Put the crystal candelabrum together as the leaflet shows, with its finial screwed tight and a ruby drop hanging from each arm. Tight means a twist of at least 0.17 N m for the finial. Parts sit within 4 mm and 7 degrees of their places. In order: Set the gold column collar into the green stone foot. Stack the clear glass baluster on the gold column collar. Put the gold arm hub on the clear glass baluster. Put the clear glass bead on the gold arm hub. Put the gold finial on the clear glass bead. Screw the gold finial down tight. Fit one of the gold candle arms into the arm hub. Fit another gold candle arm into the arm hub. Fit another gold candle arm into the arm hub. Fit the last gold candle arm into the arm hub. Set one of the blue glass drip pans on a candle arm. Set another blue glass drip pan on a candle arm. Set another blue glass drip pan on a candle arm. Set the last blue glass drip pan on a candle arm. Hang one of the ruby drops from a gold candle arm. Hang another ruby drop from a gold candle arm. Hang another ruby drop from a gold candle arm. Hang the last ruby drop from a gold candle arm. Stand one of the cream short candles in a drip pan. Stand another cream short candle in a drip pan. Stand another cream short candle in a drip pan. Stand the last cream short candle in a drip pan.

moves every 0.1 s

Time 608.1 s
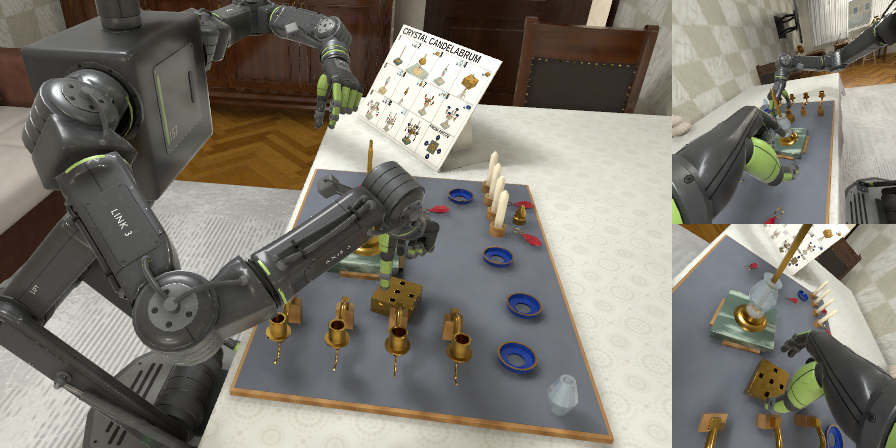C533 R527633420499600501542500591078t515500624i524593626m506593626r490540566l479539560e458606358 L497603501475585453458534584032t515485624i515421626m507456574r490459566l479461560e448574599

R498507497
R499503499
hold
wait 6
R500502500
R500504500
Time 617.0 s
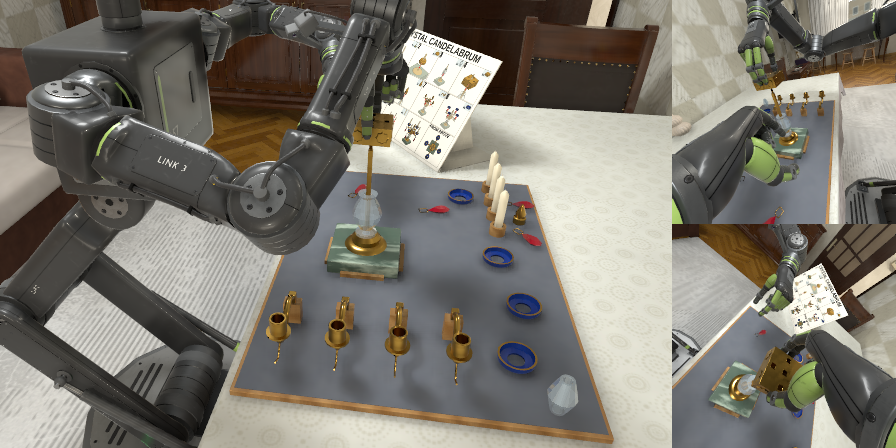C533 R515584454500600500513500599062t515509625i524585625m506585626r490543556l478542551e483583378 L497603501475585453458534584032t515485624i515421626m507456574r490459566l479461560e448574599

hold
R498500500
hold
hold
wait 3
R499499498
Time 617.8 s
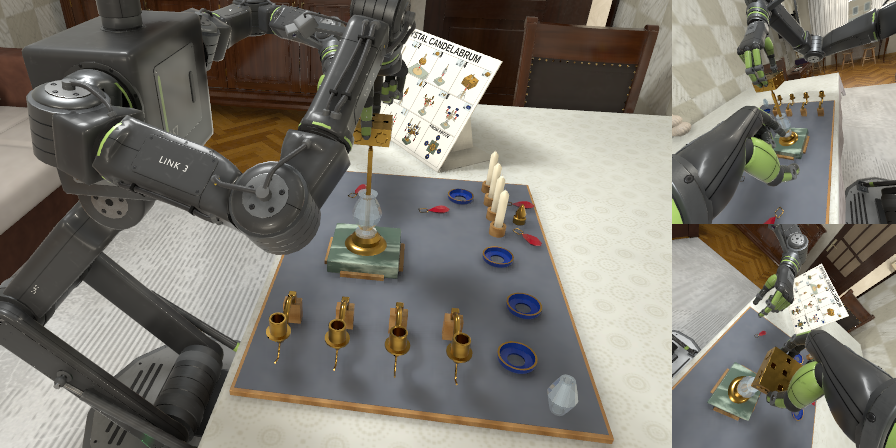C533 R515584455500600500513500599062t515509625i524585625m506585626r490543556l478542551e483583379 L497603501475585453458534584032t515485624i515421626m507456574r490459566l479461560e448574599

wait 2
R498500499
hold
R499501499
R499502499
R499504499
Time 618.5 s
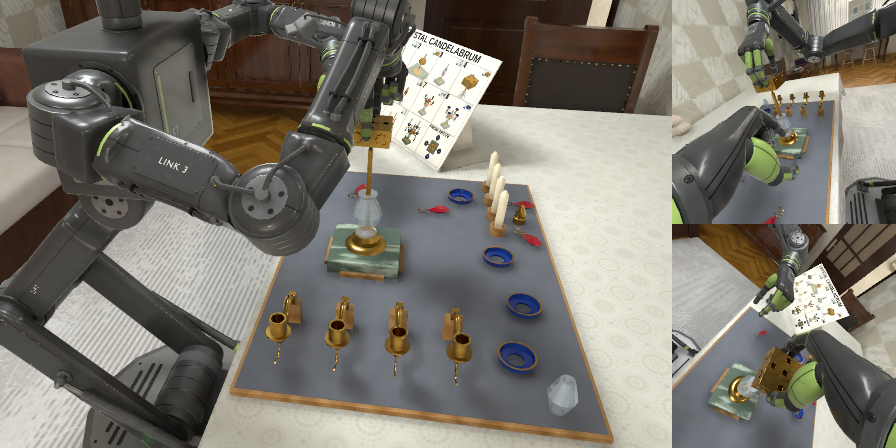C533 R515585454500600500513500599062t515509625i524585625m506585626r490543556l478542551e483583379 L497603501475585453458534584032t515485624i515421626m507456574r490459566l479461560e448574599

R500505499
R500506499
R499507499
R498506499
R499504499
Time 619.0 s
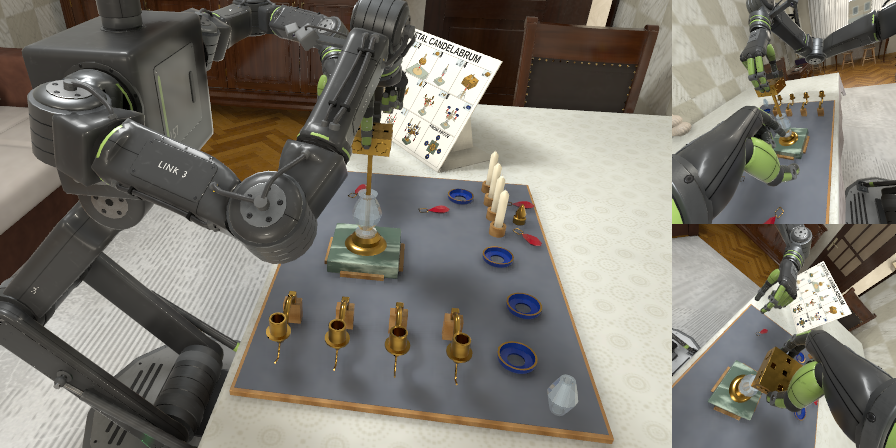C533 R515588454500600500513500599062t515509625i524585625m506585626r490543556l478542551e482586378 L497603501475585453458534584032t515485624i515421626m507456574r490459566l479461560e448574599

R499503499
R499502499
R498502499
R498502499
R498502499
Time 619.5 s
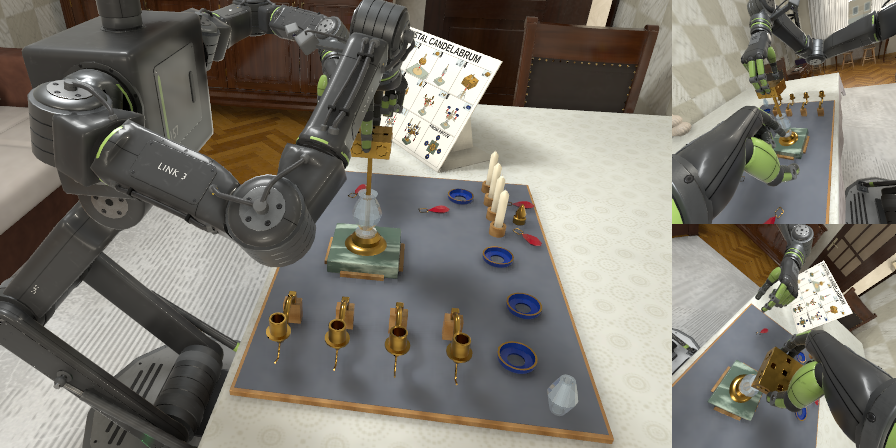C533 R515590454500600500513500599062t515509625i524585625m506585626r490543556l478542551e482587378 L497603501475585453458534584032t515485624i515421626m507456574r490459566l479461560e448574599

R499502499
R499503499
hold
R498501499
R498501499
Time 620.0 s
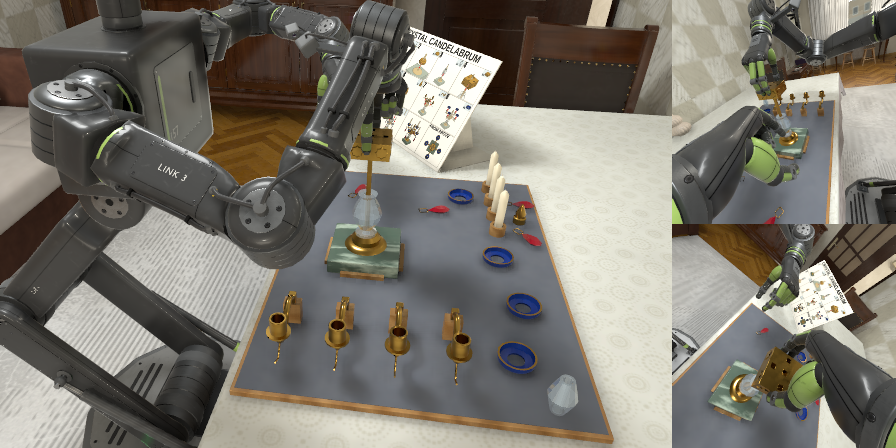C533 R515591454500600500513500599062t515509625i524585625m506585626r490543556l478542551e482587378 L497603501475585453458534584032t515485624i515421626m507456574r490459566l479461560e448574599

R498502499
R498502499
R498502499
hold
hold
hold
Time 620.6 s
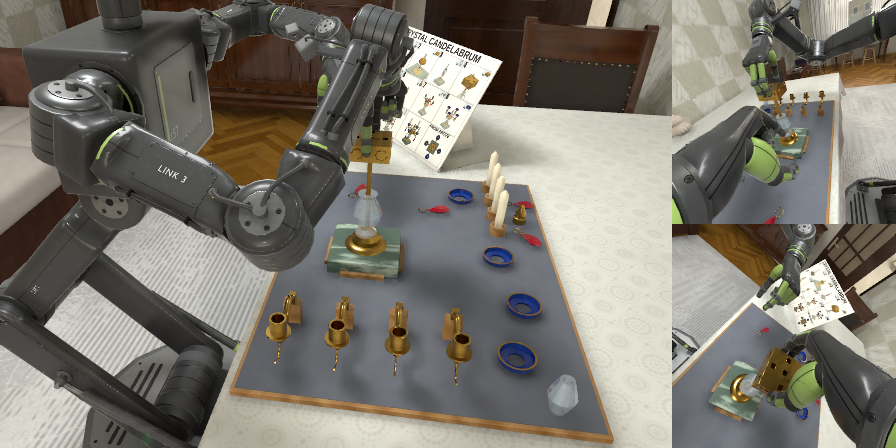C533 R515592454501600500513500599062t515509625i524585625m506585626r490543556l478542551e481588377 L497603501475585453458534584032t515485624i515421626m507456574r490459566l479461560e448574599

R499501499
R499504499
R498508499
R498510499
R499513499
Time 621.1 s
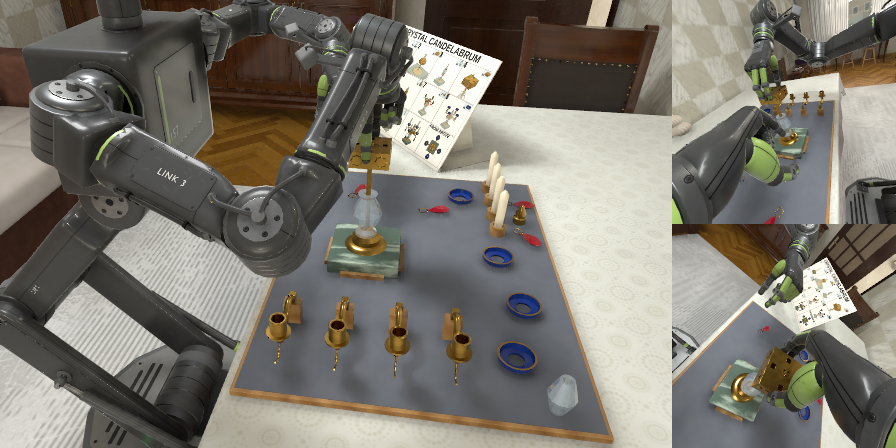C533 R515596455500600500513500599062t515509625i524585625m506585626r490543556l478542551e481590377 L497603501475585453458534584032t515485624i515421626m507456574r490459566l479461560e448574599

R499515499
R499516499
R498516499
R498515499
R498515499
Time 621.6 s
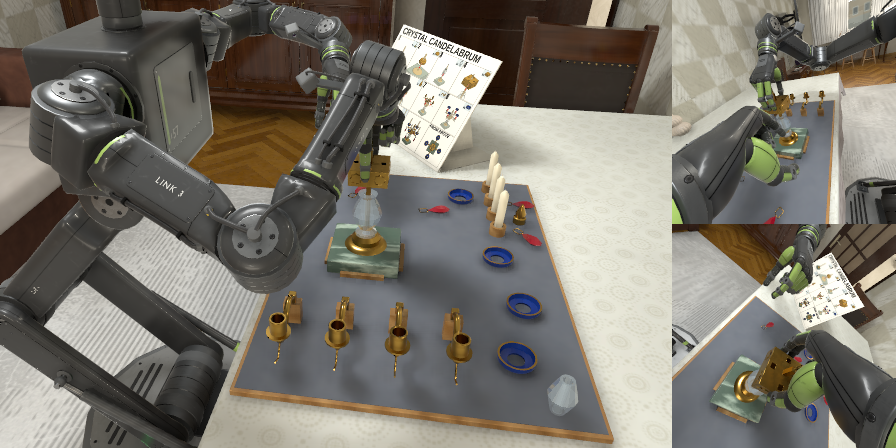C533 R515604454500600500513500599062t515509624i524585625m506585626r490543556l478542551e478595376 L497603501475585453458534584032t515485624i515421626m507456574r490459566l479461560e448574599

R498514499
R498512499
R498508499
R498505499
R498504499
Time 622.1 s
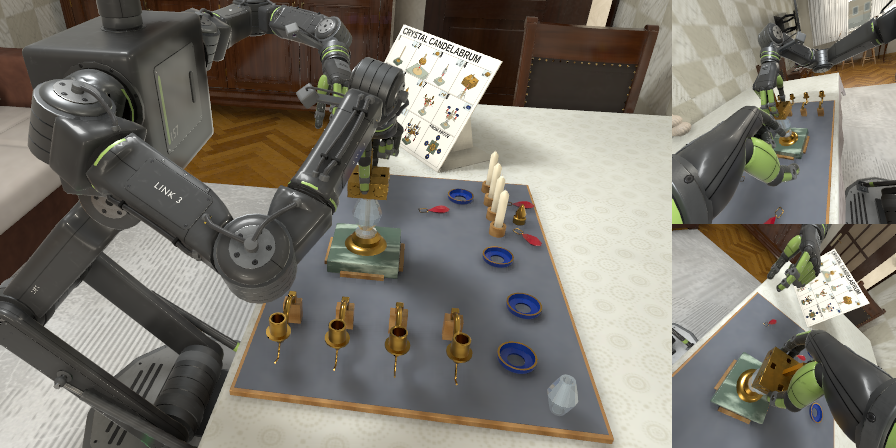C533 R515609455501600500513500599062t515509624i524585625m506585626r490543556l478542551e477598375 L497603501475585453458534584032t515485624i515421626m507456574r490459566l479461560e448574599

R498504499
R498504499
R499503499
R499503499
R498502499
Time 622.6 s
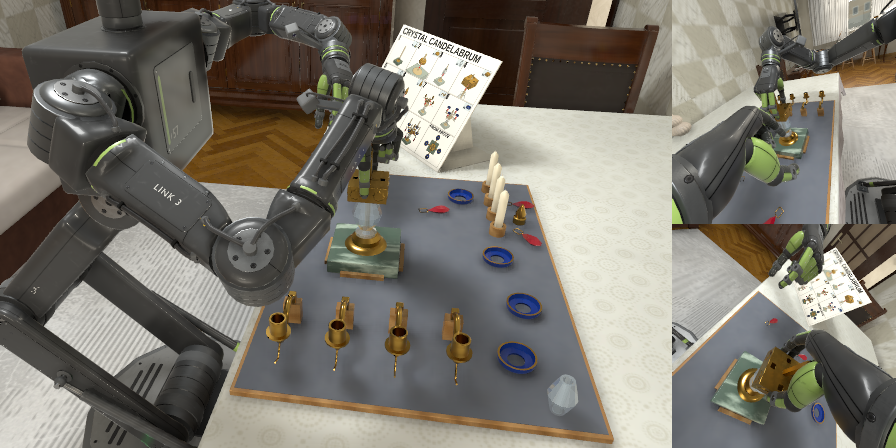C533 R515611455501600500513500599062t515509624i524585625m506585626r490543556l478542551e476599375 L497603501475585453458534584032t515485624i515421626m507456574r490459566l479461560e448574599

Rt505544488i498477497
hold
hold
R499502499
hold
R498503499
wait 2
R498504498t502523497i499488499m499488498
Rt500499500i500499500m500499500
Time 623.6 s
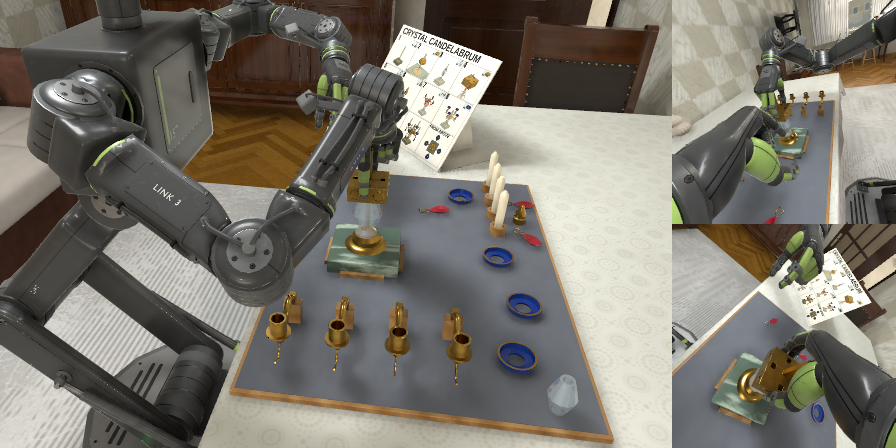C533 R515611455501600500513499599063t515508624i524586625m506586626r490543556l478542551e476600375 L497603501475585453458534584032t515485624i515421626m507456574r490459566l479461560e448574599

Rt500498500i500502500m500502500
Rt500496500i500504500m500504500
R499502499t500489499i500510500m500510500r500499502l500499501
Ri500512500m501513500r500497503l501498505
Rt500495500i500505500m501506500r500499505l500499504
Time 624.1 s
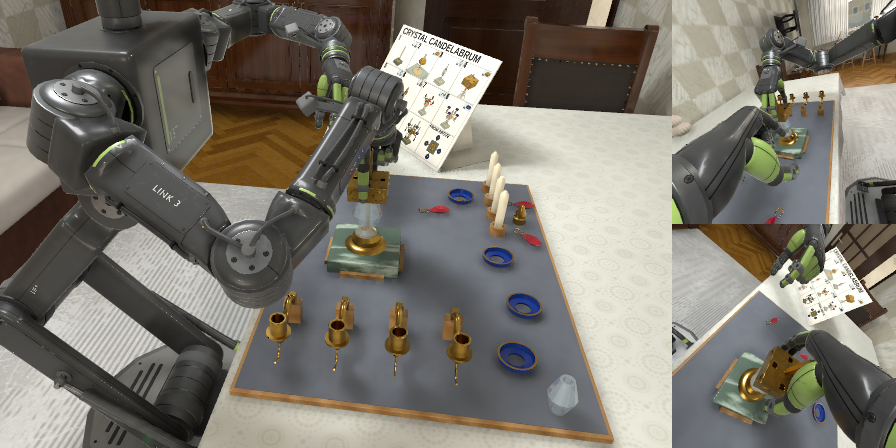C533 R515612454500600500513500599087t515497624i524599625m506599626r490541559l478540554e476600375 L497603501475585453458534584032t515485624i515421626m507456574r490459566l479461560e448574599

Rt500501500i500497500m500498499r500499503l501498504
Rr500500502l501499504
Rr500500502l501499504
Rm500499500r500500502
Rr500500502
Rr500500502
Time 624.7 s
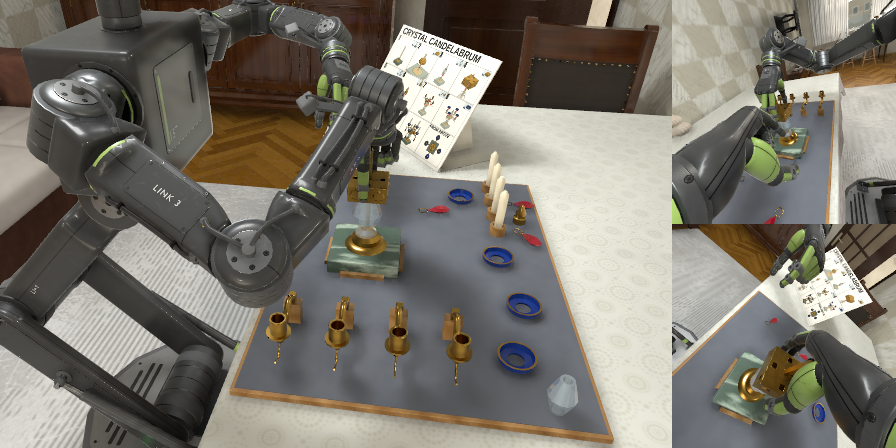C533 R515612454500600500513500599081t515499624i524594625m506595625r490541563l479539559e476600375 L497603501475585453458534584032t515485624i515421626m507456574r490459566l479461560e448574599

R499499499t500500501r500500502
R499495499r500500502
R499487499
R499478499
R499470499
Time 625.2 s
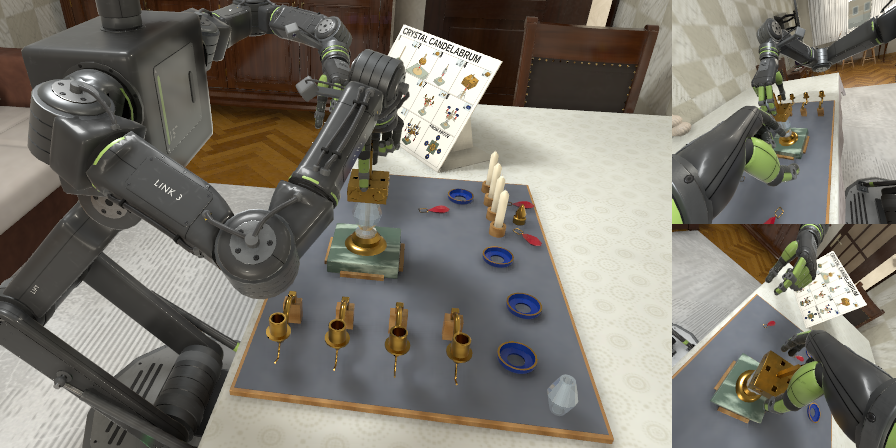C533 R515605454501600500513500599081t515499625i524594625m506595625r490541566l479539559e478597376 L497603501475585453458534584032t515485624i515421626m507456574r490459566l479461560e448574599

R499465499
R501465496500501501500
R504468491500503500500
R508476484500507500500t500501500i500498500m500498500
R511484477500510500500t500511501i499494501m500494500r500500499l500501499
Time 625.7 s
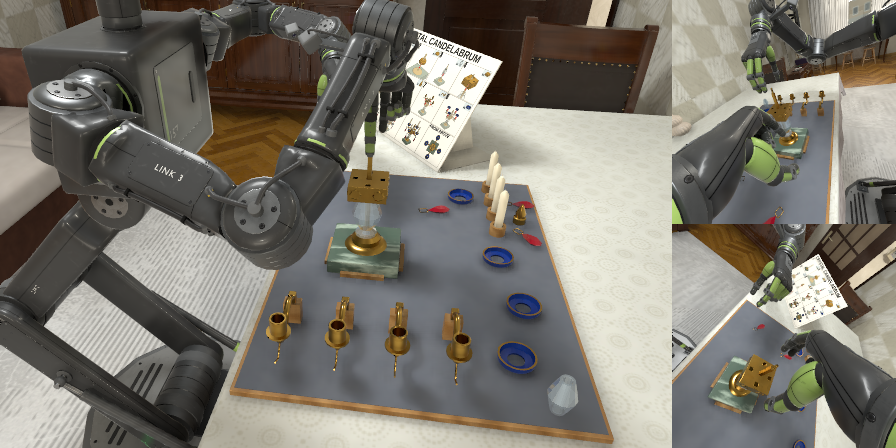C533 R518588450500600500520500598079t515500625i524593625m506593625r490541566l479539559e481586376 L497603501475585453458534584032t515485624i515421626m507456574r490459566l479461560e448574599

R514491472500513500500t500503500i500497500m500497500r500499500l500501500
R516495468500515500500i500499500
R516499466500516500500t500506500i500496500m500495500r500500499l500500499e490490482
R517502466499516500500t500501500i500499500m500498500r500500501l500500501
R517505467499517500500t500509500i500495500m500494500r500500499l500500499
